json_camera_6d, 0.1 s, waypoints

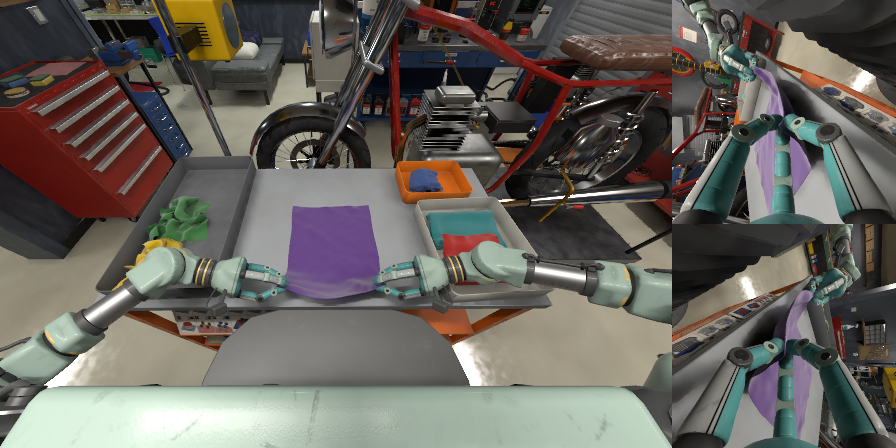R 109 144 548, -93 25 28, -26 -97 1, 1, tips 0 -8 148, 7 6 148, -5 6 148. L -134 147 546, 93 24 29, -25 97 -1, 0, tips 0 9 148, 7 -5 148, -5 -5 148. Base. Head 0 52. Camera 1488, 0 -61 -79
{"right": {"position": [0.109, 0.144, 0.548], "rotation": [-0.267, 0.066, -0.961, -0.262, -0.965, 0.007], "gripper": 0.001, "thumb": [0.000, -0.008, 0.148], "index": [0.007, 0.006, 0.148], "middle": [-0.005, 0.006, 0.148]}, "left": {"position": [-0.134, 0.147, 0.546], "rotation": [0.284, 0.063, -0.957, -0.249, 0.969, -0.010], "gripper": 0.000, "thumb": [0.000, 0.009, 0.148], "index": [0.007, -0.005, 0.148], "middle": [-0.005, -0.005, 0.148]}, "base": [0.000, 0.000, 0.000], "head": [0.000, 0.907]}

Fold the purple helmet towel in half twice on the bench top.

{"right": {"position": [0.110, 0.124, 0.548], "rotation": [-0.264, -0.070, -0.962, -0.213, -0.968, 0.129], "gripper": 0.012, "thumb": [0.000, 0.010, 0.137], "index": [-0.013, -0.007, 0.133], "middle": [0.015, -0.009, 0.133]}, "left": {"position": [-0.135, 0.126, 0.546], "rotation": [0.273, -0.073, -0.959, -0.196, 0.972, -0.130], "gripper": 0.011, "thumb": [0.000, -0.009, 0.138], "index": [-0.015, 0.008, 0.134], "middle": [0.014, 0.008, 0.133]}, "base": [0.000, 0.001, 0.000], "head": [-0.001, 0.907]}
